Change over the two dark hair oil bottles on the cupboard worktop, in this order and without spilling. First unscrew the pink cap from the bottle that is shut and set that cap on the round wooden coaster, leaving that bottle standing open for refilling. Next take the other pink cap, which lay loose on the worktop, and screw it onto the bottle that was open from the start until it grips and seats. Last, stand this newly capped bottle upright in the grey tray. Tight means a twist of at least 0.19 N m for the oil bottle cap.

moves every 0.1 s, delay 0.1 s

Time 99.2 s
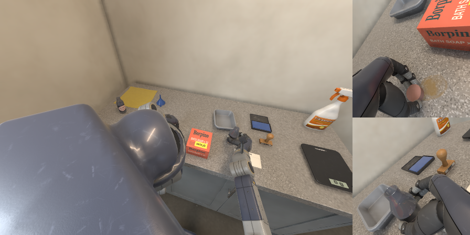C542 R576634363477543588597500525041t515517624i524573626m506574625r490541559l479539553e552618234 L493645380500600500418500443026t514475625i525435626m506435625r491460558l479460553e477631302

L511469496500497500500
R500501498r499501498 L523463493500494500500i498511496r499499499l500499499
L533463488500492500500
Rt501525494r499501499l500501499 L538467485499491500500t503479494i497513496m500507497r499499499e502496511
L541471488498490501500t503476493i497514496m500508497r500498499e502494517
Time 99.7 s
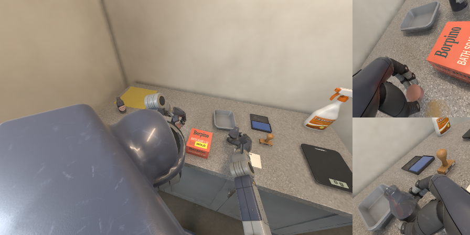C542 R576635363477542588597500525041t516517624i524573626m506573625r490542556l478540552e552619233 L504628376500600500424500435025t514475625i524436626m506435625r490458556l478458551e478630307

L542473491498491502500t504474492i497515495m500509497
L544475492498492502500
L545478493496493503500
L547481494495495504500
L549484495495496505500
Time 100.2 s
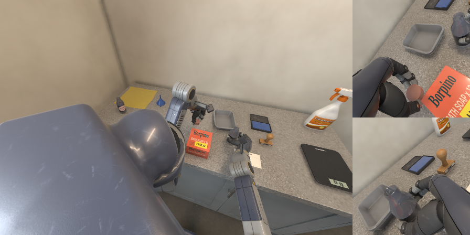C542 R576635363477542588597499525041t516517624i524573626m506573625r489542556l478541551e552619234 L528614372495600494435492424025t515475624i524435626m507435625r490457556l478458551e482624322

L549488495494497506500
L549490495493496506500e527472532
L551488495493493506500e521462536
L550486496494489505500e521456535
L542489497495482503500e521461525
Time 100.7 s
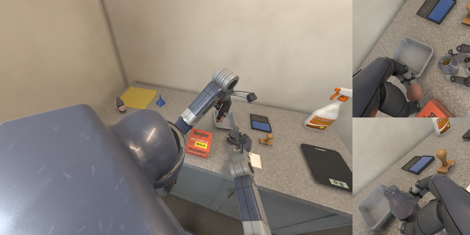C542 R576635363477542588597500525041t516517624i524573626m506573625r489542556l478541551e552619233 L556607370484597481445475420025t515475624i524435626m507435625r490457556l478458551e496608341

L533494496495477501500e519469516
L523498495496476500500e512476511
L516501495498476499500e507481509
L513501495498476498500e505482508
L512502495498478499500e505483506
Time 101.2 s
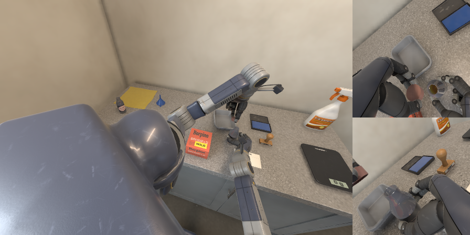C542 R576634362477542588597500525041t516517624i524573626m506574625r489542556l478541551e552618233 L571606368494595468484468407025t515475624i524435626m507435625r490457556l478458551e504591351

L509506496499484499500e503488504
L506511497499489499500e500494503
L502513498e497499502
L500512498500499500500e496501501
L500507498
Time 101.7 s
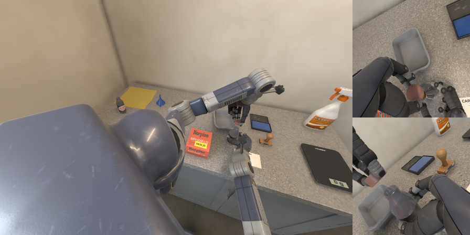C542 R576634363477542588597500525041t516517624i524573626m506574625r489542556l478541551e552619233 L575611366502594466504466406025t515475624i524435626m507435625r490457556l478458551e505586353

L500502498
hold
hold
L499502498
L498506498e496499501
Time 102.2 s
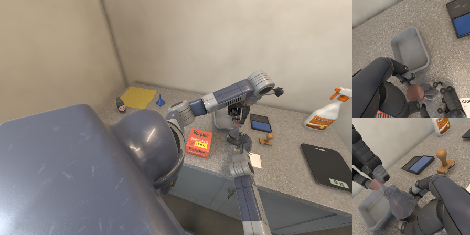C542 R576634362477542588597500525041t516517624i524573626m506574625r489542556l478541551e552619233 L576613366502594466504466406025t515475624i524435626m507435625r490457556l478458551e504587353

L498507498e495495503
L499505499e497495503
L500503497e499496502
L500501493500499500500e500495502
L500499492e500495502
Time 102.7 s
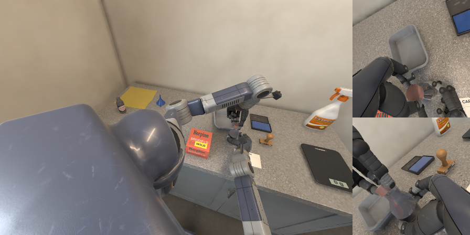C542 R576635362477542588597500525041t516517624i524573626m506574625r489542556l478541551e552619233 L575616365502594466504466406025t515475624i524435626m507435625r490457556l478458551e502585354

L500499491501500500500e499494502
L500500492506501500500t503476493i498517494e498492503
L500501493512500501500e499489504
L500502494515500501500e501491503
L500502494515500501500e503495501
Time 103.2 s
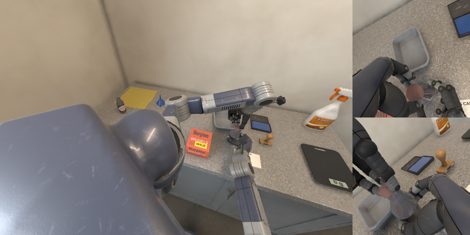C542 R576634362477542588597500525041t515517624i524573626m506573625r489542556l478541551e552619233 L576616363501598478505478402025t514475624i525435626m507435625r490457556l478458551e501581356

L500502493515500501500
L500502493514501500500
L500503496508501500500
L500503500
L500502502
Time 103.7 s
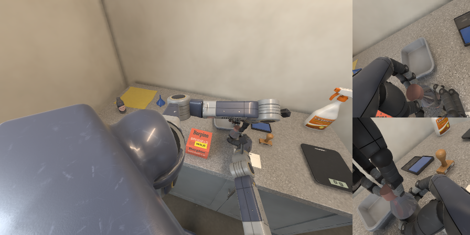C542 R576635362477542588597500525041t515517624i524573626m506573625r489542556l478541551e552619233 L575618363500600500505500400025t514475624i525436626m507435625r490457556l478458551e502580356

L499501502
hold
hold
hold
Rt501531492i498485496m500486496r500501500l500501500 L500500499500513500500t505469489i496519492m499512495
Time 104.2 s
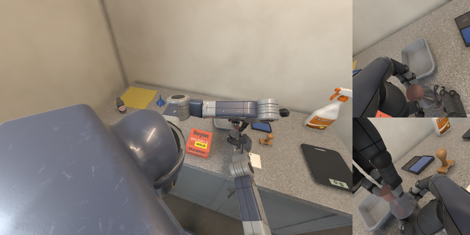C542 R576635362477542588597500525041t516517624i524573626m506573625r489542556l478541551e552619233 L575618364500600500505500400025t514475624i525436626m507435625r490457556l478458551e502580356

Rt501533491i498484496m500485496 L500500499500529500500t506468488i496520492m499513495e473497505
L499501499500541500500t506467488
L499501499500548500500e453497503
L500501498500551500500
L501501498500550500500e462497498
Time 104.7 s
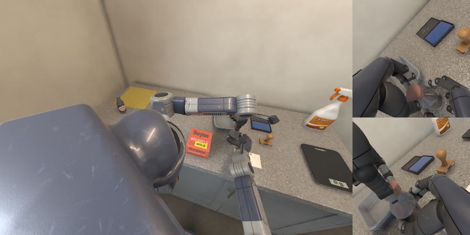C542 R576635362477543588597500525041t515517624i524573626m507574625r490543556l478542551e552619233 L575618364499600500441500419024t516475625i525436625m506436624r490457556l478458551e486579358

L501501498500546499500e471484500
L500501498500542499500e480470503
L499501499499539500500e489479502
L499501499499539500500
L499501499500539500500
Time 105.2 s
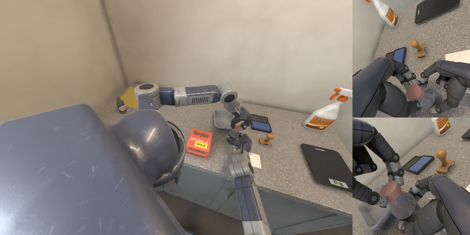C542 R576635363477543588597500525041t515517624i524573626m507573625r490543556l478542551e552619234 L576619364499600500401500489024t516475625i525436625m506436624r490457556l478458551e472570358

L499501498500541500500t503467488i496520492m500510496
L499501498500546500500e530507503
L499501498499550501500
L499501498500552501500
L499501498500550501500e551489499
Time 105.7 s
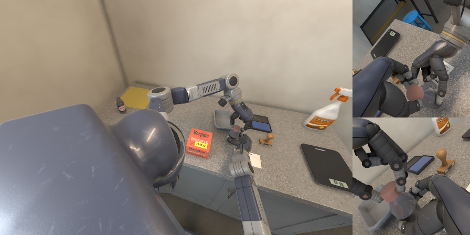C542 R576635363477543588597500525041t515517624i524573626m507573625r490543556l478542551e552619233 L575619363500600500427500568024t515475625i525436625m506436625r490457556l478458551e484574359

L498501498500544501500e550483498
L498501499500533501500
L499501499500516501500
hold
hold
